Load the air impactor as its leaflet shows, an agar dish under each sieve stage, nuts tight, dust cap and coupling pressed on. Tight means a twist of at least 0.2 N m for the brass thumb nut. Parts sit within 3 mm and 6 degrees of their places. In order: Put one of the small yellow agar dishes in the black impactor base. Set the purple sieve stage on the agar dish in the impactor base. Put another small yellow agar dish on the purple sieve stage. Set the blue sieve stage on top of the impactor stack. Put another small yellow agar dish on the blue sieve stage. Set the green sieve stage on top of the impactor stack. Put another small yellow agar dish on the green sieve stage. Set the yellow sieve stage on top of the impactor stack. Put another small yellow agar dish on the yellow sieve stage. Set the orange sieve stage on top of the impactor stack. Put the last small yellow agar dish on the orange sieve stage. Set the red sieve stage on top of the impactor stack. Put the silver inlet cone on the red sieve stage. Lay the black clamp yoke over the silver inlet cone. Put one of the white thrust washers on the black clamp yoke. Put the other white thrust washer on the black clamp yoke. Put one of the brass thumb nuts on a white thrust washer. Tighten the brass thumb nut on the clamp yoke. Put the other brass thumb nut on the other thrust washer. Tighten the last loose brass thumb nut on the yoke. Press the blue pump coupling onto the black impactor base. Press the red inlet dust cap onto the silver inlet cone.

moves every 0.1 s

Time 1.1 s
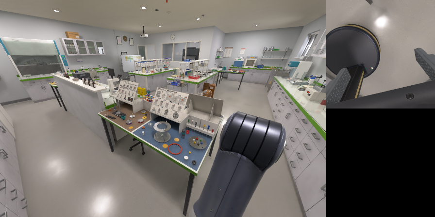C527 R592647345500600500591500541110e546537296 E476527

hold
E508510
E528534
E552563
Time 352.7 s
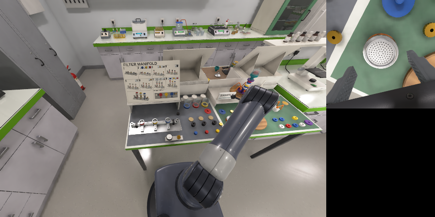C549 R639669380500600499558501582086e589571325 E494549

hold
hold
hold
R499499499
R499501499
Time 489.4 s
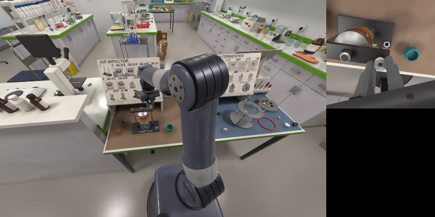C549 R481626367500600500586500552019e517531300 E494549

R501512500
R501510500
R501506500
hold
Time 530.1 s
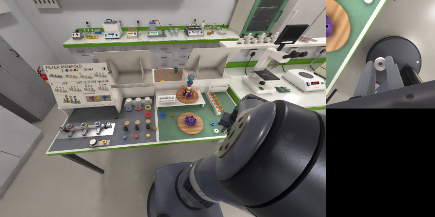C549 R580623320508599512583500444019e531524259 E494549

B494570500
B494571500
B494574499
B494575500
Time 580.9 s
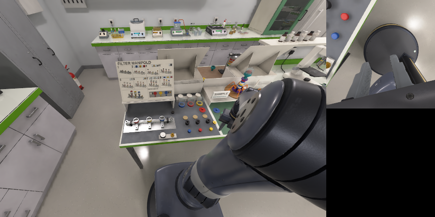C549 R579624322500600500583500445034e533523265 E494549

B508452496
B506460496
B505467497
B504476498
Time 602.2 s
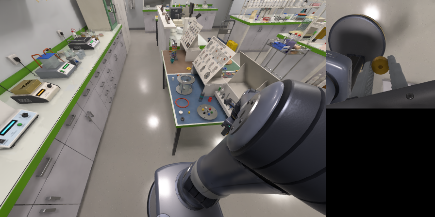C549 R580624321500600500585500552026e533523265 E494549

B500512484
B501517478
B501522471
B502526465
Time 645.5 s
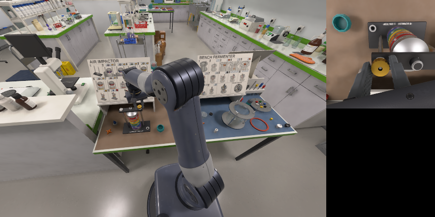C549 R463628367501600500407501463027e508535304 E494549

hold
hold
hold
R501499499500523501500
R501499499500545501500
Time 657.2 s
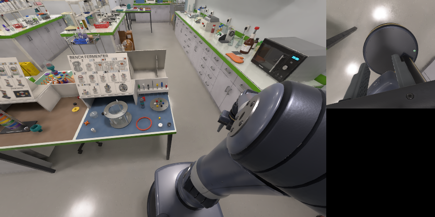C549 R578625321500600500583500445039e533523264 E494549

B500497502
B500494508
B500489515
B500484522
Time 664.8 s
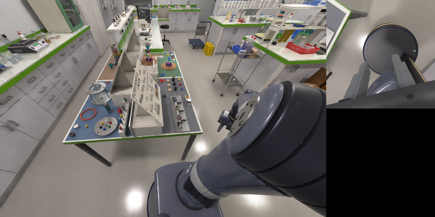C549 R578625321500600500583500445039e533523264 E494549

B500448499
B500452500
B500456500
B500461500
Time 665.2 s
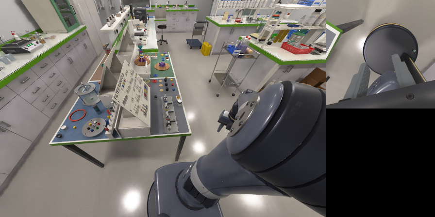C549 R578625321500600500583500445039e532523264 E494549

B500464500
B500467500
B500472500
B500477500
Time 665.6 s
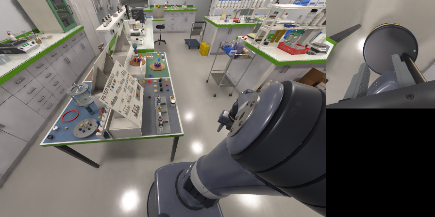C549 R578625321500600500583500445039e532523264 E494549

B500482500
B500486500
B500491500
B500496500
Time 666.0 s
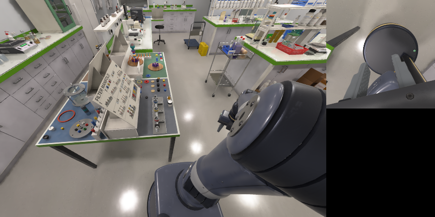C549 R578625321500600500583500445039e532523264 E494549

B500497502
B500494507
B500490514
B501484521
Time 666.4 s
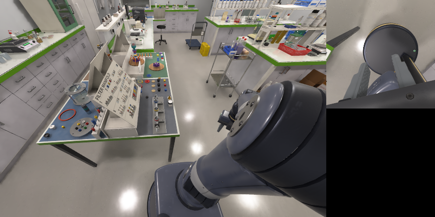C549 R578625321500600500583500445039e533523264 E494549

B501479528
B501474534
B502470540
B502465546
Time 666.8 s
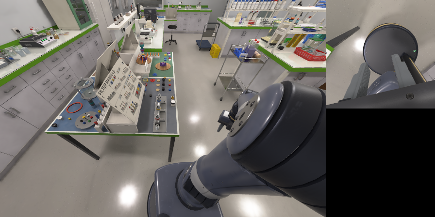C549 R578624321501600500583500445039e533523264 E494549

B503461551
B503457557
B504454562
B504450567
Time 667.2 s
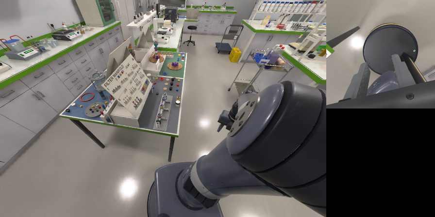C549 R578624321501600500583500445039e533523264 E494549

B505447570
B505444574
B505441577
B505440580
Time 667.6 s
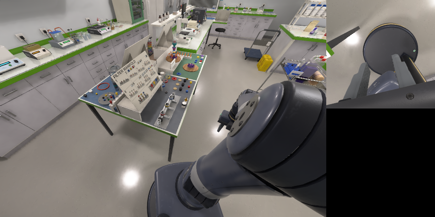C549 R578625321500600500583500445039e533523264 E494549

B506438583
B507437584
B507437583
B506436585
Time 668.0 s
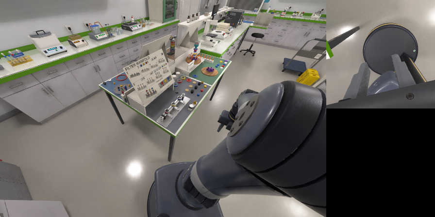C549 R578625321500600500583500445039e533523264 E494549

B506436585
B506437584
B507437583
B506438581
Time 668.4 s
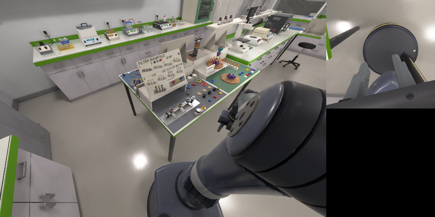C549 R578624321500600500583500445039e533523265 E494549

B505442577
B505443576
B505446573
B505449567
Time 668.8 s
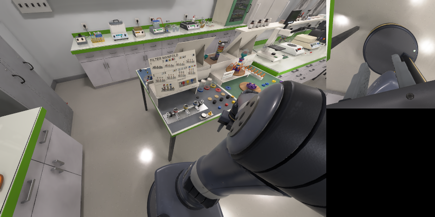C549 R578625321500600500583500445039e532523264 E494549

B504451565
B504455560
B503460553
B502464548
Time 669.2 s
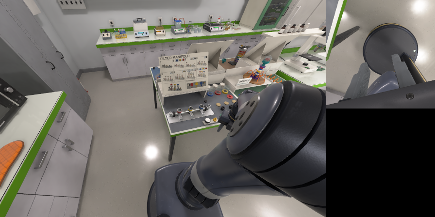C549 R578625321500600500583500445039e533523264 E494549

B502468543
B502472537
B501477530
B501482524
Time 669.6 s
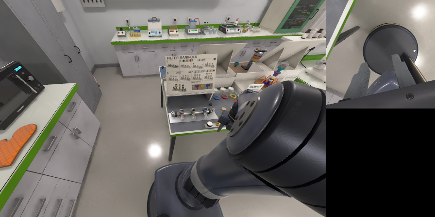C549 R578625321500600500583500445039e533523264 E494549

B500487517
B500492510
hold
hold
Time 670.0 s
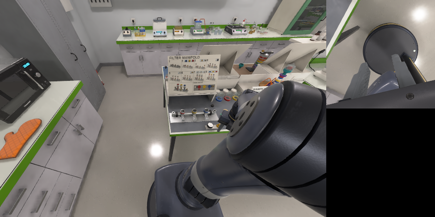C549 R578625321500600500583500445039e533523264 E494549

hold
hold
hold
B501496500
B505486498
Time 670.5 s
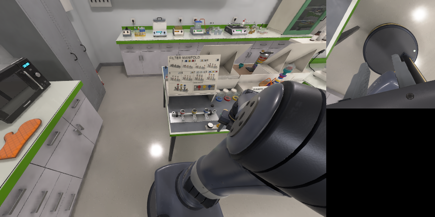C549 R579624321501600500583500445039e533523264 E494549

B510473497
B514461495
B517452494
B519446493
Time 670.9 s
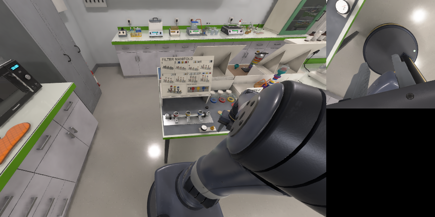C549 R579624321501600500583500445039e533523265 E494549

B520443493
B520445493
B518450494
B515458495
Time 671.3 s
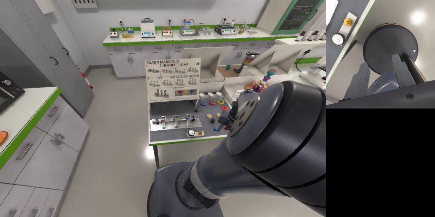C549 R578625321500600500583500445039e532523264 E494549

B511468496
B506481498
hold
hold
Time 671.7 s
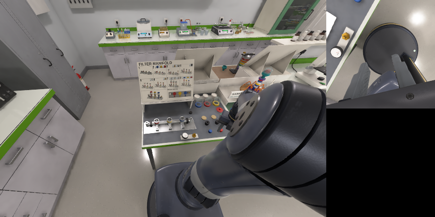C549 R578625321500600500583500445039e532523264 E494549

hold
hold
R508505506500495500500
R516510513500490500500
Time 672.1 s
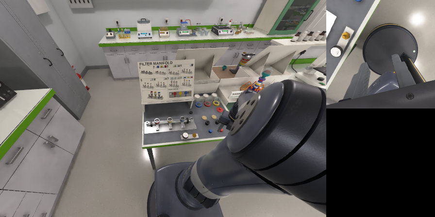C549 R580625322500600500585500447039e534523266 E494549

R524513520500486500500
R529514523500483500500
R532516525500481500500
R532516525500482500500
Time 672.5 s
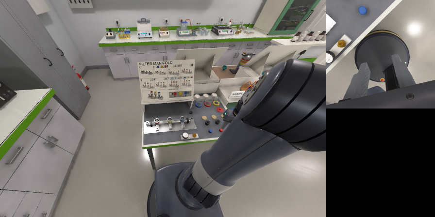C549 R591632331500600500595500469039e546524279 E494549

R531516526500482499500
R531516526500481499500
R529516526501481500500
R528517526501482500500
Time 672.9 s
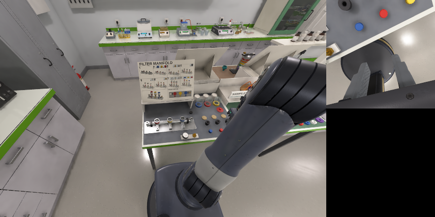C549 R605639343500600500600500497039e559530293 E494549

R529516525500482499500
R531516525500481499500
R531515525501482500500
R531515525501482500500
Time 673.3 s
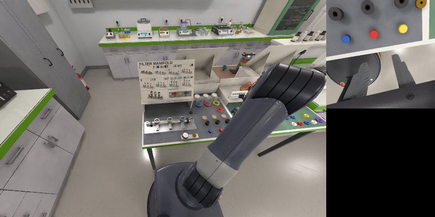C549 R616645352500600499598500522039e570539304 E494549

R531516525500482499500
R531517525500482499500
R530517524501482500500
R529518522501481500500
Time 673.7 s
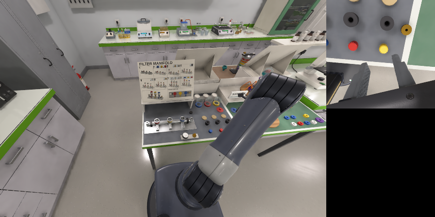C549 R632654365500600500586500551039e581551313 E494549

R525518520500481499500
R521518518500482499500
R518523516501482500500
R515529513501483500500
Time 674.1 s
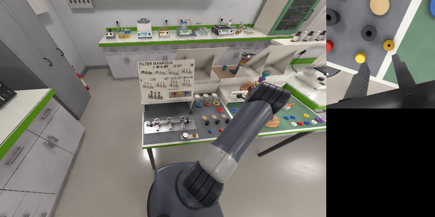C549 R642663373500600500568500573039e589564320 E494549

R509526507500487499500
R504518502500492499500
R501509500501496499500
hold
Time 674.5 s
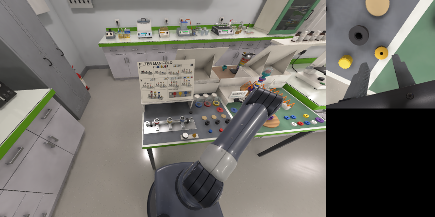C549 R644672375500600500557500582039e592571323 E494549

hold
R499498499500500500500
hold
R499501500
R500510501
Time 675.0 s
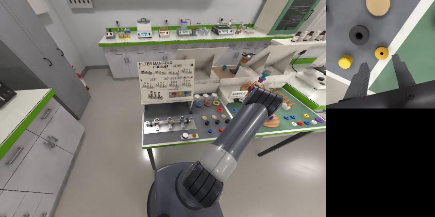C549 R644672375500600500557500582039e592571323 E494549

R500519501
R500521500
R500519499
R500517499
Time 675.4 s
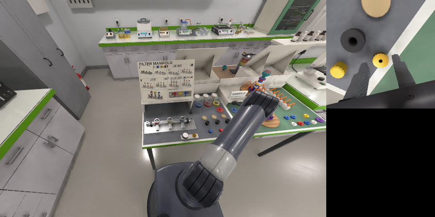C549 R645680375500600500557500582039e594576325 E494549

R500514500
R500508500
R500502500
hold
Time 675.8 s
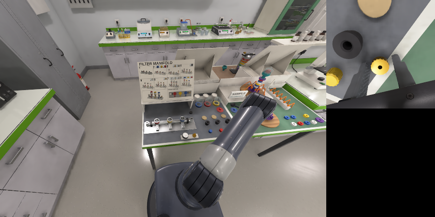C549 R645685375500600500557500582039e594579326 E494549

R499499499500500500478
hold
hold
hold
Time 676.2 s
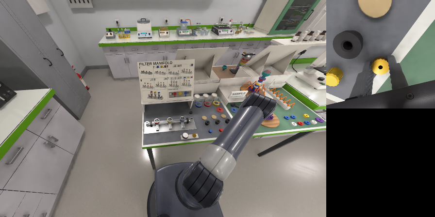C549 R645685375500600500557500582026e594579326 E494549

hold
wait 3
R499498498
hold
hold
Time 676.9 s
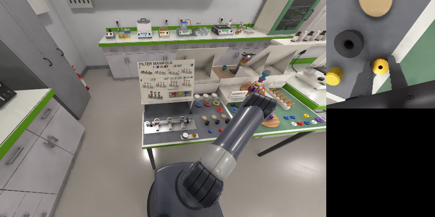C549 R645684375500600500557500582026e594579326 E494549

hold
R499487500
R499474500
R499471499
R499476498
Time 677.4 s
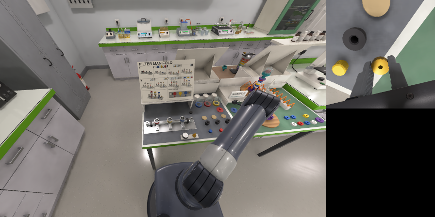C549 R645676375500600500557500582026e593574324 E494549

R499486498
hold
hold
hold
